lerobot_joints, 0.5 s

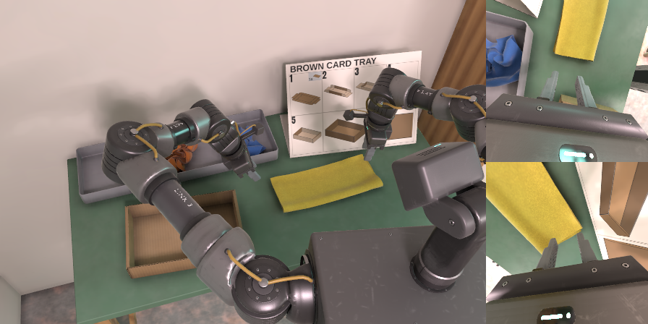R joints 92 2 -120 53 -64 21 -119, 643 -112 73, -1 5 -100, 99 -11 -1, 38. L joints 100 44 -119 100 -44 13 -110, 551 242 127, 8 -41 -91, -98 -20 0, 34. Torso joints 802. Base. Camera -242 295 1203, 61 -2 -79, -6 -100 -2
{"right_j1.pos": 91.6, "right_j2.pos": 2.2, "right_j3.pos": -119.9, "right_j4.pos": 52.6, "right_j5.pos": -64.2, "right_j6.pos": 21.0, "right_j7.pos": -118.9, "right_grip.pos": 35, "left_j1.pos": 100.3, "left_j2.pos": 44.0, "left_j3.pos": -118.9, "left_j4.pos": 99.8, "left_j5.pos": -44.1, "left_j6.pos": 13.3, "left_j7.pos": -110.0, "left_grip.pos": 31, "t1.pos": 801.8, "forward.pos": 0.0, "left.pos": 0.0, "turn_left.pos": 0.0}

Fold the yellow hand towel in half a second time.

{"right_j1.pos": 90.1, "right_j2.pos": 4.6, "right_j3.pos": -113.6, "right_j4.pos": 54.3, "right_j5.pos": -68.0, "right_j6.pos": 16.7, "right_j7.pos": -100.8, "right_grip.pos": 37, "left_j1.pos": 100.1, "left_j2.pos": 54.8, "left_j3.pos": -117.2, "left_j4.pos": 103.0, "left_j5.pos": -39.2, "left_j6.pos": 18.2, "left_j7.pos": -115.8, "left_grip.pos": 34, "t1.pos": 801.6, "forward.pos": 0.0, "left.pos": 0.0, "turn_left.pos": 0.0}
